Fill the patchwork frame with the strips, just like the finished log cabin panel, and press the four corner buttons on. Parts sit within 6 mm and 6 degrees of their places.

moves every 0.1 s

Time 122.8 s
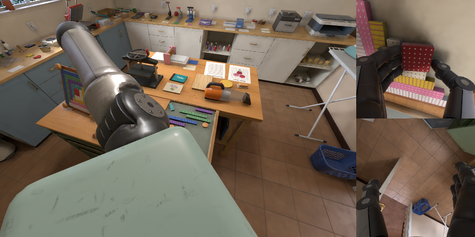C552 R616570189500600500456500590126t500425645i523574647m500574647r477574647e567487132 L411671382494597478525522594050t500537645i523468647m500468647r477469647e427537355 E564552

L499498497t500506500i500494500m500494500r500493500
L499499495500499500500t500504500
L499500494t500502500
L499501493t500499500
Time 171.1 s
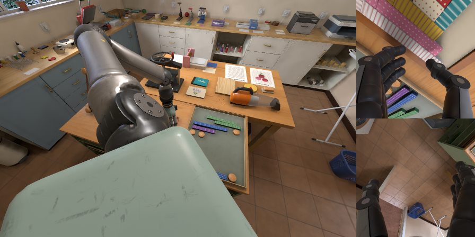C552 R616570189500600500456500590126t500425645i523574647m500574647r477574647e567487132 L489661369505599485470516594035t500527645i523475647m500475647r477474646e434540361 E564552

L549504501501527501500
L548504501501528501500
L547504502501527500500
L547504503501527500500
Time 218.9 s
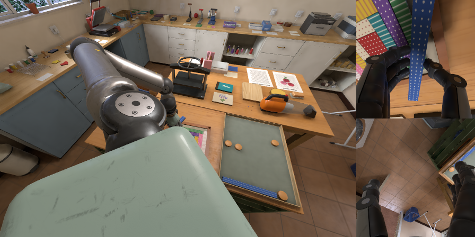C552 R616569189500600500456500590126t500425645i523574647m500574647r477574647e567487132 L493662359508600503420504559021t500522645i523484647m500483647r477484647e427547357 E564552

L480504484500474499500
L478505482501475499500
L479504481501477499500
L486502487501485500500
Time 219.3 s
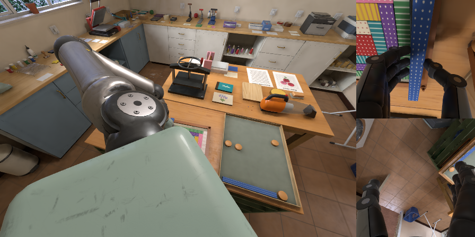C552 R616570189500600500456500590126t500425645i523574647m500574647r477574647e567487132 L484663352507600506404505526021t500522645i523484647m500483646r477484647e421544351 E564552

L495501495
hold
hold
hold
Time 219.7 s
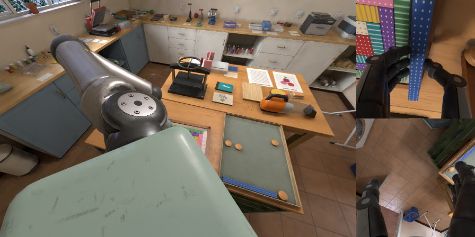C552 R616570189500600500456500590126t500425645i523574647m500574647r477574647e567487132 L483663351507600507402505521021t500522645i523484647m500483646r477484647e420544351 E564552

L499508500
L499514500
L500515500
L500511500
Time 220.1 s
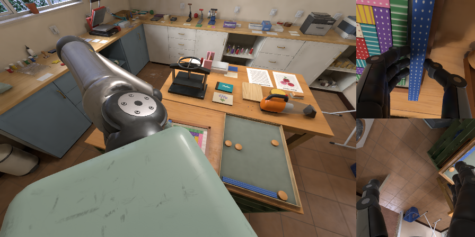C552 R616570189500600500456500590126t500425645i523574647m500574647r477574647e567487132 L483668351506600507402505521021t500522645i523484647m500483646r477484647e423545353 E564552

L500507499
L501503498500499499500e499504500
L503501498
L505501499500500499500
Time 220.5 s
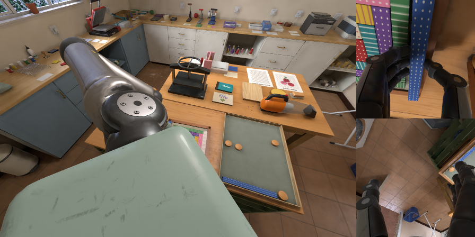C552 R616569189500600500456500590126t500425645i523574647m500574647r477574647e567487132 L483669351507599507402505521021t500522645i523484647m500483646r477484647e423546354 E564552

L502502497499501497500
L499503496499501494500
L497504495499500492500
L496505495499500492500
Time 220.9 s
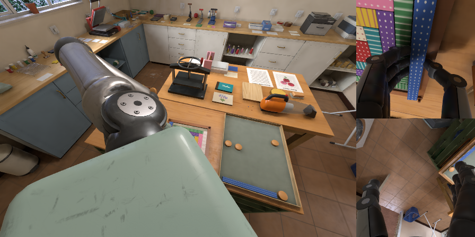C552 R616569189500600500456500590126t500425645i523574647m500574647r477574647e567487132 L484670349515599506403513521021t500522645i523485647m500484646r477483647e420545351 E564552

L497504494499501495500
L498503494
L499503495500501500500
L498503494
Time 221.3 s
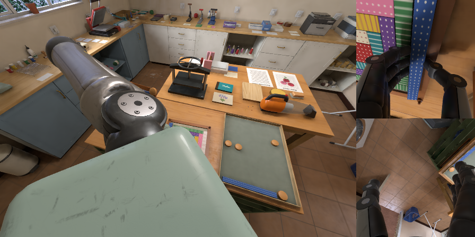C552 R616569189500600500456500590126t500425645i523574647m500574647r477574647e567487132 L484670348519598505404518522021t500522645i523485647m500484646r477483647e418544349 E564552

L498502494500501500500
Lt500491497i500504499m500503499r500505498
L498502495500501501500t500497499i500502500m500501500r500502500
Lt500501500i500499500m500499500r500499500
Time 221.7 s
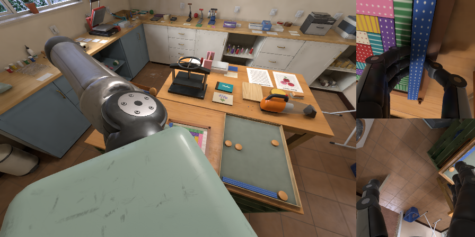C552 R616569189500600500456500590126t500425645i523574647m500574647r477574647e567487132 L484670348520598505404518523022t500523645i523484647m500483647r477483647e418544348 E564552

L498501495
L499501496499500500500t500501500i500499500m500499500r500499500
L500501499495501499500t500501500i500499500m500499500r500499500
L501500500491502499500t500503500i500497500m500497500r500497500
